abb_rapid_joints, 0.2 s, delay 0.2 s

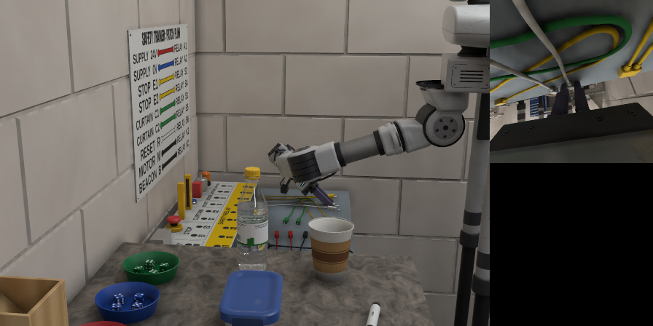R joints -12 71 96 84 -117 -97 -73, 547 -291 17, -74 0 -67, -1 -100 0, 12. Torso joints 685. Base. Camera 363 1634 641, 23 -94 -25, -97 -24 0
MoveAbsJ [-12.5,71.1,96.0,83.6,-117.3,-97.1,-72.6], vmax, fine, tool0;
g_MoveTo 11.9;
Set_torso [685.4];
Set_base [0.0,0.0,0.0];

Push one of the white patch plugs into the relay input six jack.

MoveAbsJ [-13.4,74.6,94.8,86.6,-118.7,-97.5,-74.9], vmax, fine, tool0;
g_MoveTo 0.0;
Set_base [0.0,0.1,0.0];
